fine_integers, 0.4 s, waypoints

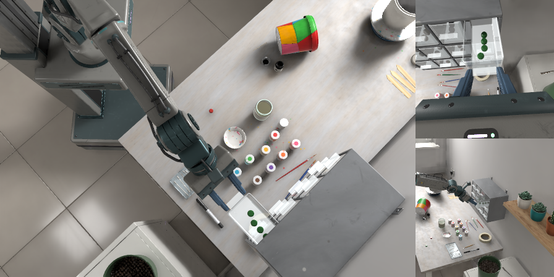R 518 -511 1187, 53 -54 -66, -71 -70 0, 44. Camera 466 -546 2037, -1 20 -98, 100 2 0
51814,-51108,118709,24031,-9996,10828,4359

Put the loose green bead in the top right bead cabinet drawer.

50050,-49077,118507,24140,-10025,10754,3998
